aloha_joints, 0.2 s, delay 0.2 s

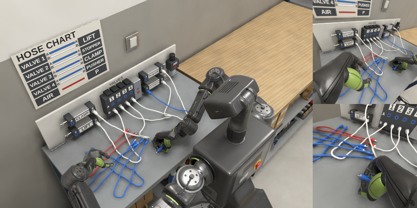R joints 88 20 -112 126 28 -65 128, 362 75 -4, -6 44 -90, 99 13 0, 7, tips 18 29 106, 19 57 108, 6 44 74, -10 40 66, -21 39 59. L joints 106 99 -95 109 132 -65 4, 362 344 184, -17 -65 -74, -97 26 0, 14, tips 15 -27 125, 15 -68 125, 6 -44 75, -10 -40 66, -21 -39 59. Torso joints 375. Base. Camera -284 616 1147, 55 -46 -70, -67 -74 -4
[1.857, 1.732, -1.664, 1.901, 2.296, -1.129, 0.072, 0.14, 0.015, -0.027, 0.125, 0.015, -0.068, 0.125, 0.006, -0.044, 0.075, -0.010, -0.040, 0.066, -0.021, -0.039, 0.059, 1.528, 0.351, -1.947, 2.204, 0.480, -1.132, 2.231, 0.07, 0.018, 0.029, 0.106, 0.019, 0.057, 0.108, 0.006, 0.044, 0.074, -0.010, 0.040, 0.066, -0.021, 0.039, 0.059, 0.375, 0.000, 0.000, 0.000]

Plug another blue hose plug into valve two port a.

[1.857, 1.732, -1.664, 1.900, 2.297, -1.130, 0.072, 0.14, 0.015, -0.027, 0.125, 0.015, -0.067, 0.126, 0.006, -0.044, 0.075, -0.010, -0.041, 0.066, -0.021, -0.039, 0.060, 1.526, 0.350, -1.948, 2.203, 0.478, -1.132, 2.231, 0.00, 0.020, 0.049, 0.097, 0.022, 0.042, 0.098, 0.006, 0.044, 0.069, -0.010, 0.040, 0.061, -0.020, 0.039, 0.056, 0.375, 0.000, 0.000, 0.000]
